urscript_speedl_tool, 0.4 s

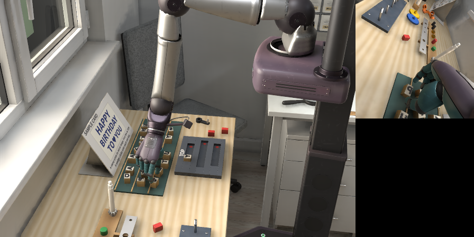R -78 943 1214, 0 100 0, -35 0 -94, 22, tips 15 21 124, 15 73 125, 7 44 74, -10 40 66, -22 39 59. Base. Camera 986, 0 51 86, 100 0 0

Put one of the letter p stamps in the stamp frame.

speedl(in_tool([0.001, -0.002, 0.011, 0.00, 0.00, 0.00]), a=5)
rq_move(196)
set_thumb([0.000, 0.000, 0.000])
set_index([0.000, 0.000, 0.000])
set_middle([0.000, 0.000, 0.000])
set_ring([0.000, 0.000, 0.000])
set_little([0.000, 0.000, 0.000])
set_base([0.000, 0.000, 0.000])
